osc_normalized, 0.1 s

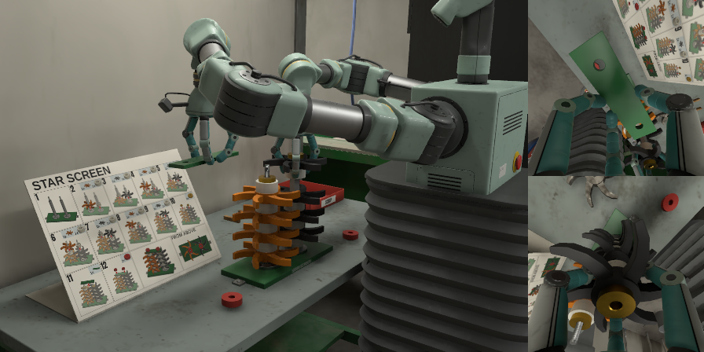R 401 115 1007, 0 0 -100, -100 -9 0, 45, tips 0 -30 146, 26 15 145, -27 15 145. L 437 389 1079, 0 0 -100, 100 0 0, 38, tips 0 38 147, 14 -16 142, -14 -16 142. Base. Camera -348 1234 1331, 59 -77 -25, -80 -61 1

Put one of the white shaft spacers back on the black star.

[0.000, 0.000, -0.052, 0.000, 0.000, 0.000, 0.57, 0.000, 0.000, 0.000, 0.000, 0.000, 0.000, 0.000, 0.000, 0.000, 0.000, 0.000, 0.000, 0.000, 0.000, 0.000, 0.67, 0.000, 0.000, 0.000, 0.000, 0.000, 0.000, 0.000, 0.000, 0.000, 0.000, 0.000, 0.000]
